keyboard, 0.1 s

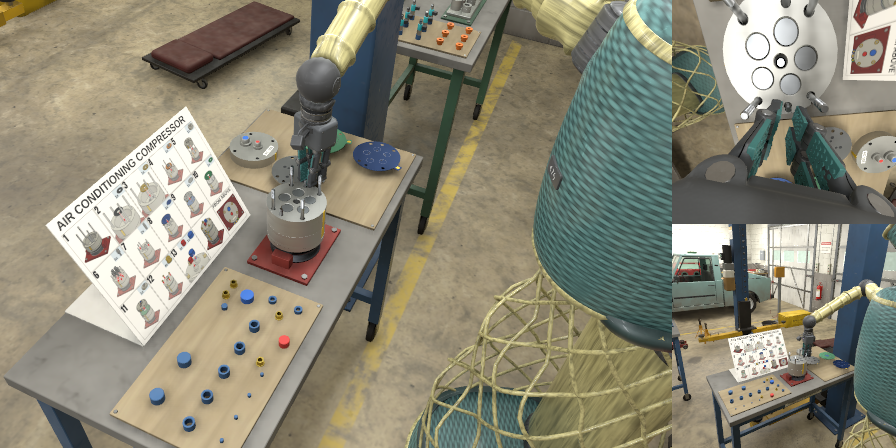R 4 828 1020, -1 100 -1, -70 0 71, 17. Camera 991, 5 69 72, 100 -7 0

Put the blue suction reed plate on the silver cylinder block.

> d7 r5 w5 e1
